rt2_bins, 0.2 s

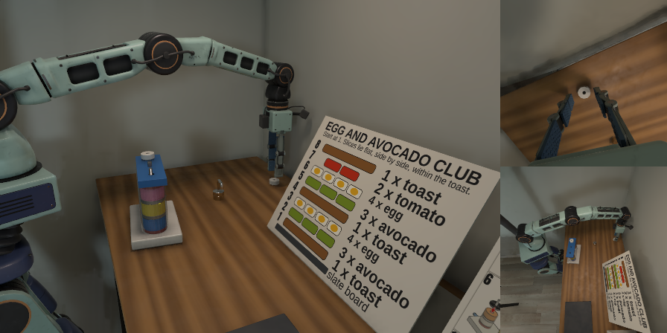R 700 -183 57, -1 0 -100, -50 -87 0, 49. Base. Camera -149 -876 452, 69 64 -34, 69 -73 1

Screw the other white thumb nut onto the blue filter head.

0 128 128 124 128 128 128 164 128 128 128
